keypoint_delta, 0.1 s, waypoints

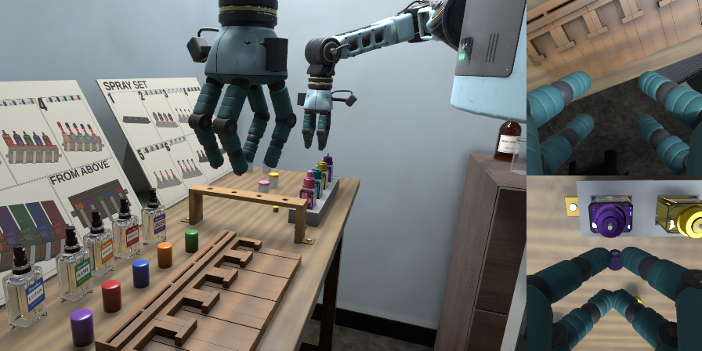R 139 179 972, -1 100 0, -32 0 -95, 5, tips 18 -10 130, 19 12 131, -19 4 131, -19 -7 131. L -17 95 423, 0 100 0, 67 0 74, 32, tips 19 24 131, 19 -24 131, -19 -24 131, -19 24 131. Base. Camera 301, 1 27 96, 100 -4 0

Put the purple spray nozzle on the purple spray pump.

R507506498502499496506499506t500508496i500487494m500484492r500515493 L500500500497500496503500503t500500500i500500500m500500500r500499500 B500499500
